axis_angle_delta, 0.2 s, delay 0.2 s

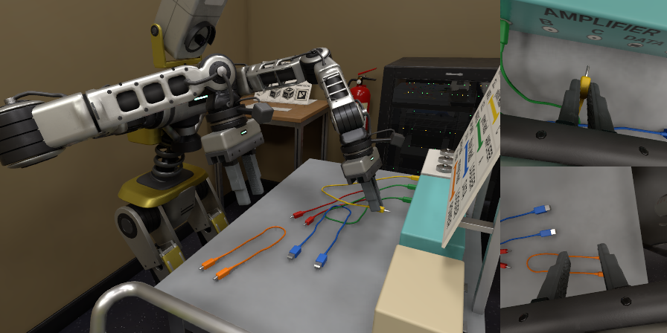R 414 -262 1028, 29 0 -96, 0 -100 0, 36. L 579 16 916, 39 -2 -92, -6 -100 0, 11. Base. Camera 701 -727 1292, -49 79 -37, 86 51 -3

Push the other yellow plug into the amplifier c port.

right position: 0.0 0.0 0.0
left position: 2.6 -0.4 -1.3; rotation: 0.03 -0.14 0.99 3.2; gripper: 0.0
base: 0.0 0.0 0.0
